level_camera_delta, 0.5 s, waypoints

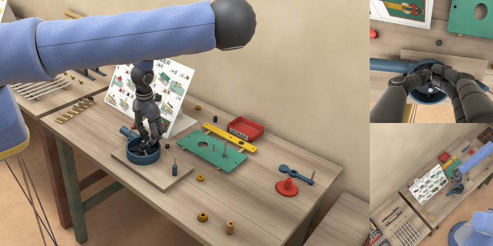R -103 813 1090, 7 100 0, 79 -5 -61, 0, tips 0 -10 177, 15 11 178, -15 10 178. Base. Camera 889, 2 56 83, 100 -4 0

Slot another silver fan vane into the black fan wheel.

R500503500t500508497i500495498m500493498 B500500500
